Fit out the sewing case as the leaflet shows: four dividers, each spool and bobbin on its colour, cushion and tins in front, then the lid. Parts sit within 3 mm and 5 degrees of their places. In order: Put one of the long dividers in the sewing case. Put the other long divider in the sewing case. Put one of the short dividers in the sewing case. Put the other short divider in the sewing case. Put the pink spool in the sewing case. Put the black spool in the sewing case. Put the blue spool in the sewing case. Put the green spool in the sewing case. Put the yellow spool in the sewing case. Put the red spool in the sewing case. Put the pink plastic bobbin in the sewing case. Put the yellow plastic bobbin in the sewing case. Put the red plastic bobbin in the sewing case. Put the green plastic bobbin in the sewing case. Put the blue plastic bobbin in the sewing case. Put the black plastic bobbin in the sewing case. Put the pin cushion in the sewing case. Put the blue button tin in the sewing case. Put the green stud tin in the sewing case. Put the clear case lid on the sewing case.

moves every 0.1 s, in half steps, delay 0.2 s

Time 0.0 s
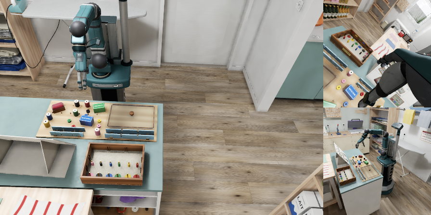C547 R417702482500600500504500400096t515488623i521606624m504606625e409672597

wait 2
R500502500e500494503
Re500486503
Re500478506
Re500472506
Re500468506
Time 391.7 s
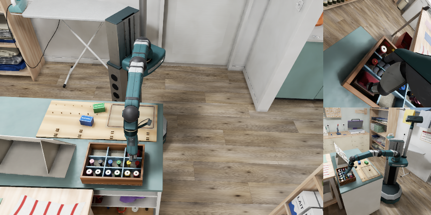C547 R480766419501596527497527404029t515525624i521569625m504570625e479708521

R499500504t500504499i500498500m500498500
R499500504t500498500i500500501m500499500
R499500504
hold
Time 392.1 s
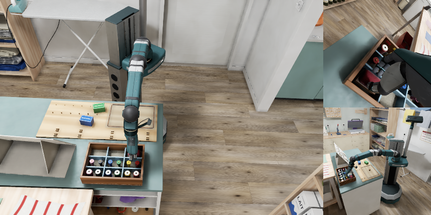C547 R480766420501596527497527404026t515528624i521568625m504568625e479705522

hold
hold
R499498496
R499494493t500499500i500501499m500501500
R499486493
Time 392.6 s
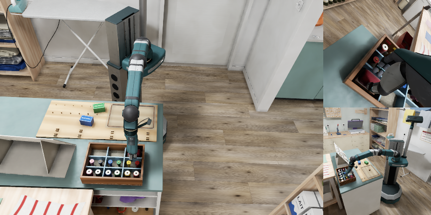C547 R480766420501596527497527404028t515525624i521569626m504568625e479705522

R497476497t500498500i500502500m500503500
R499464499m500502500
R500460500t500498500i500502500m500502500
R503468500
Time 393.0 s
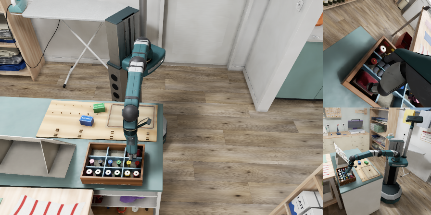C547 R480762419501596527497527404031t515524624i521570625m504570625e479709521

R501478501
hold
hold
R500500500
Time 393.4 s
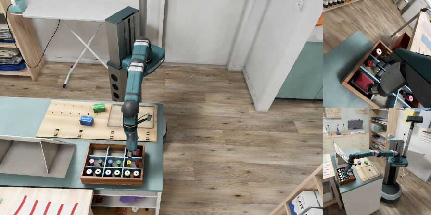C547 R480756419501596527497527404034t515523624i521571625m504571625e479711521

hold
hold
R491500503500502500500
R482498507497504500500t500499500i500501500m500501500
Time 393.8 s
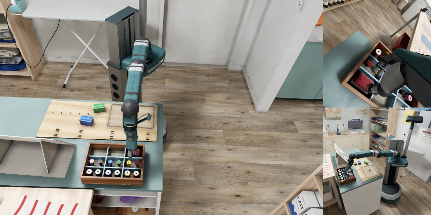C547 R480756419501596527497527404034t515523624i521572625m504571625e479712521

R463498517497506500500
R449496528494508500500t500497500i500502500m500502500
R430498535494512500500
R415498542493514501500t500497500i500502500m500503500
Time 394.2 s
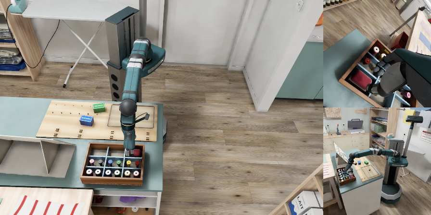C547 R475756421502597526494526404035t515522624i521572625m504572625e476697526

R406502547492516500500i500502500
R405504555490516501500t500497500i500503500m500503500
R406504562491516503500
R408502566493516501500t500497500i500503500m500503500
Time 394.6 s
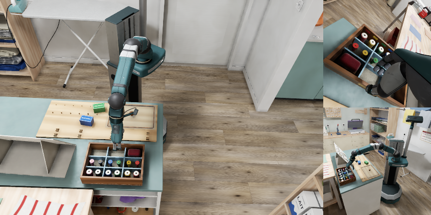C547 R457757429504598519484520403041t515519624i521575625m504575625e470681535

R409502564493516501500m500502500
R409504564493516501500t500497500i500502500m500502500
R412504567493516504500
R415502570493516504500t500497500i500503500m500503500
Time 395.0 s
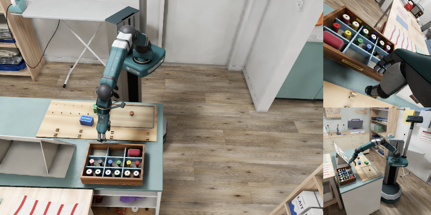C547 R439757442504599513472514405047t515516624i521578625m504578625e464671545

R416500572493518504500
R418502570493518504500t501497500i500503500m500503500
R423506576493518504500
R430508580493518504500t500497500i500502500m500502500
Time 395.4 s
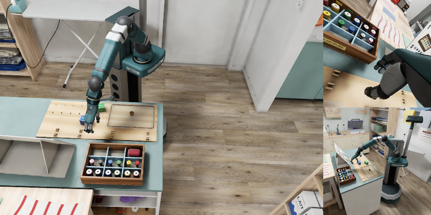C547 R422758456503600507460507409052t515513624i521581625m504581625e459664554

R442506577493516504500i500502500
R451506568494514503500i500502500m500502500
R459506555497512503500t500499500
R464504544497508503500i500501500
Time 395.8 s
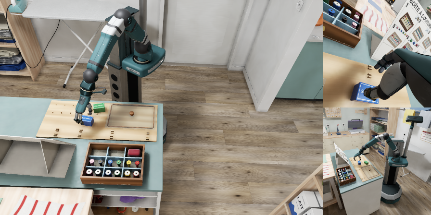C547 R409759471501600501449501414057t515510624i521583625m504583625e457659563

R476500530497506503500
R486498520
R493500510500502500500
hold
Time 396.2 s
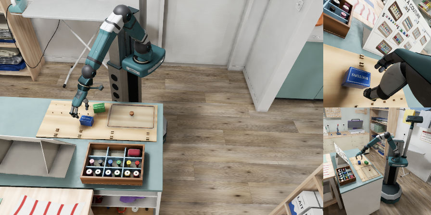C547 R403760479499600498444498417059t515510624i521584625m504584625e457658566

hold
hold
B500500501
B499500509
B496500523
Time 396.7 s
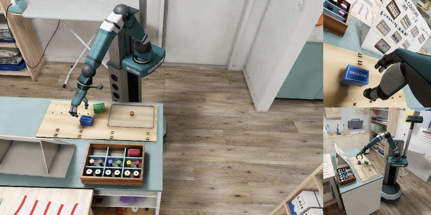C547 R402760480499600498444498417059t515510624i521584625m504584625e456657567

B492500540
R500500500 B489499555
R501500499 B487499566
B486499571
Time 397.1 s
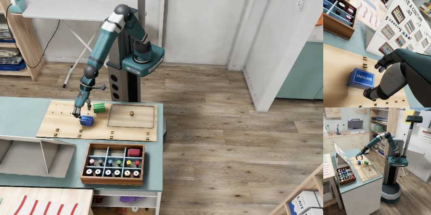C547 R411760476499600498450498413059t515510624i521584625m504584625e459658567

B486499572
B487499569
B488499561
B490499549
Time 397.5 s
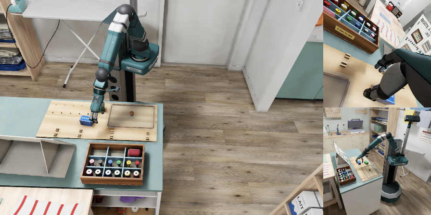C547 R435760469500600498469498405059t515510624i521584625m504584625e463658568

B493500535
R500500500 B497500517
R500500500 B494500504
R499500501 B482500499
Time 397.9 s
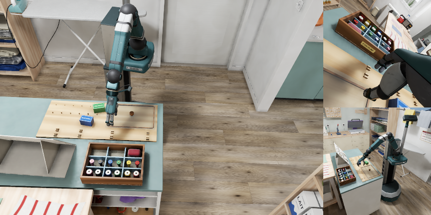C547 R450760468500600498482498402059t515510624i521584625m504584625e465658569

B466500499
B453500499
B445500499
B441500499
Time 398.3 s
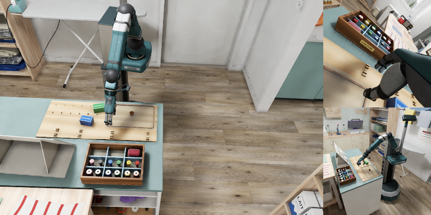C547 R441760470500600498482498402059t515510624i521584625m504584625e453657571

B443500499
B451500499
B464500499
R504500499 B479500500
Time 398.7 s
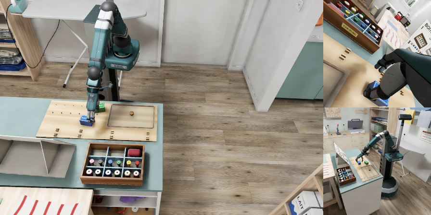C547 R417760474500600498481498402059t515510624i521584625m504584625e430657575

hold
hold
hold
hold
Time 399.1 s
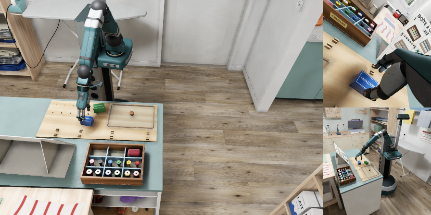C547 R410760475500600498481498402059t515510624i521584625m504584625e425658576

hold
hold
hold
hold
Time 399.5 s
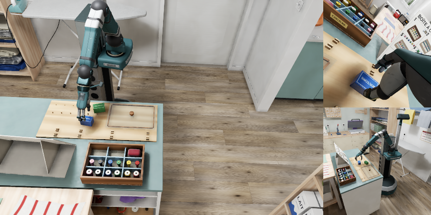C547 R410760475500600498481498402059t515510624i521584625m504584625e425658576

R499506501
R497512500
R494522500
R494530500500502500500
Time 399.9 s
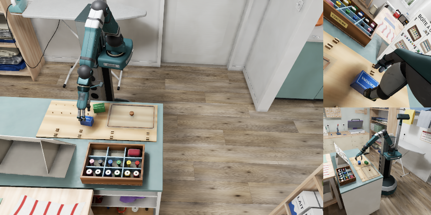C547 R410761475500600498481498402059t515510624i521584625m504584625e425658575

R496532501
R499530501
R500524500
R501516499
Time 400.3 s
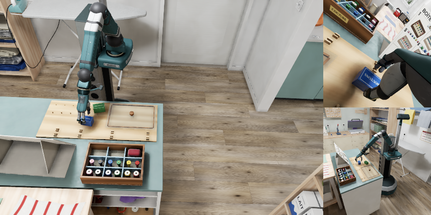C547 R409767475500600498480498402059t515510624i521584625m504584625e424660572

hold
R501502501
hold
hold
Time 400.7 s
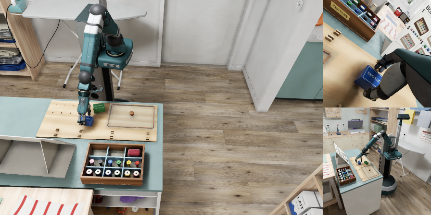C547 R409769475500600498481498402059t515510624i521584625m504584625e424661571

Rt500506500i500495500m500495500
hold
Ri500495500m500495500
Rt500504500i500495500m500495500
Rt500504500i500495500m500495500
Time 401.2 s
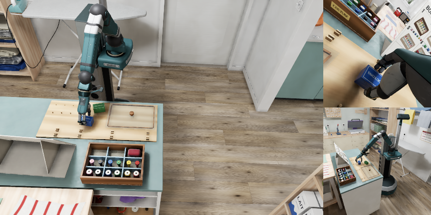C547 R409769475500600498481498402050t515515624i521580625m504580625e424661571

Ri500495500m500495500
Rt500503500i500495500m500495500
Rt500504500i500495500m500495500
Rt500499500i500501500m500499500
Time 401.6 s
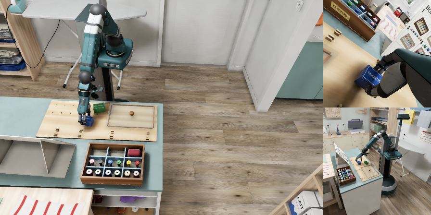C547 R409769475500600498481498402041t515518624i521574625m504574625e424661571

Rt500505499i500498499m500499499
Rt501510499i500495499m500497499
Rt501513498i500492499m500496499
Rm500495499
Rt501513498i500491499m501494499
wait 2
R500494500
R500484503
